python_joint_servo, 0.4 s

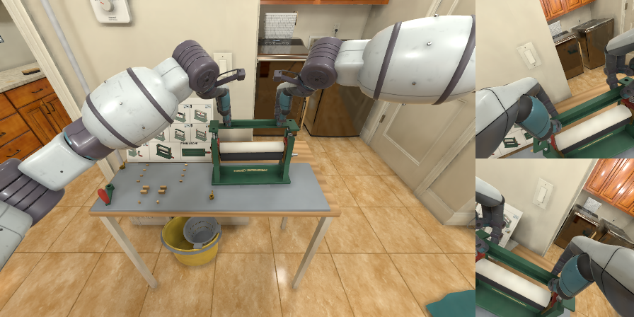R joints 139 50 -111 105 67 -56 69, 824 -199 283, 9 11 -99, 99 -4 9, 0, tips 21 44 152, 24 71 155, 9 56 79. L joints 99 27 -58 99 45 -84 60, 832 -18 284, 8 -20 -98, -99 5 -9, 0, tips 22 -44 153, 24 -72 155, 9 -55 79. Torso joints 443. Base. Head -4 38. Camera 221 -7 591, 78 -6 -62, -8 -100 0
right.servo_j([2.419, 0.880, -1.934, 1.827, 1.163, -0.979, 1.199])
right.gripper.move(0.000)
right.move_thumb(0.021, 0.044, 0.152)
right.move_index(0.024, 0.071, 0.155)
right.move_middle(0.009, 0.056, 0.079)
left.servo_j([1.727, 0.474, -1.018, 1.732, 0.789, -1.464, 1.043])
left.gripper.move(0.000)
left.move_thumb(0.022, -0.044, 0.153)
left.move_index(0.024, -0.072, 0.155)
left.move_middle(0.009, -0.055, 0.079)
torso.move(0.443)
base.move(0.000, 0.000, 0.000)
head.move(-0.077, 0.664)

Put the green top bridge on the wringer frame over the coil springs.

right.servo_j([2.425, 0.877, -1.951, 1.830, 1.159, -0.967, 1.207])
right.move_thumb(0.025, 0.075, 0.139)
right.move_index(0.031, 0.037, 0.138)
left.servo_j([1.720, 0.478, -1.018, 1.737, 0.787, -1.459, 1.043])
left.move_thumb(0.027, -0.076, 0.139)
left.move_index(0.031, -0.037, 0.138)
